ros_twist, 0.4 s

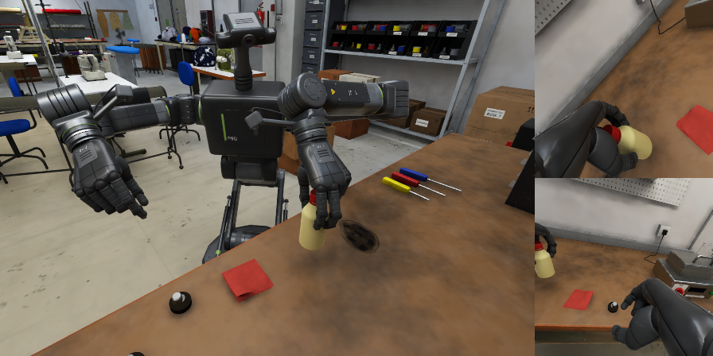R 651 -87 162, -10 43 -90, 90 42 10, 17, tips 15 24 125, 15 70 126, 6 44 74, -10 40 66, -22 40 59. L 610 230 138, 0 0 -100, -88 -47 0, 42, tips 15 -16 124, 23 -73 125, 6 -74 126, -10 -42 56, -22 -42 51. Camera 1030 183 451, -87 -9 -49, -10 99 1

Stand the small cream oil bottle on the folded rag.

right_twist: {linear: {x: -0.001, y: -0.002, z: 0.000}, angular: {x: 0.00, y: 0.00, z: 0.00}}
right_gripper: {position: 0.017}
right_thumb: {thumb_x: 0.000, thumb_y: 0.000, thumb_z: 0.000}
right_index: {index_x: 0.000, index_y: 0.000, index_z: 0.000}
right_middle: {middle_x: 0.000, middle_y: 0.000, middle_z: 0.000}
right_ring: {ring_x: 0.000, ring_y: 0.000, ring_z: 0.000}
right_little: {little_x: 0.000, little_y: 0.000, little_z: 0.000}
left_twist: {linear: {x: 0.060, y: -0.152, z: -0.019}, angular: {x: 0.00, y: -0.01, z: 0.05}}
left_gripper: {position: 0.027}
left_thumb: {thumb_x: 0.000, thumb_y: 0.000, thumb_z: 0.000}
left_index: {index_x: 0.000, index_y: 0.000, index_z: 0.000}
left_middle: {middle_x: 0.000, middle_y: 0.000, middle_z: 0.000}
left_ring: {ring_x: 0.000, ring_y: 0.000, ring_z: 0.000}
left_little: {little_x: 0.000, little_y: 0.000, little_z: 0.000}
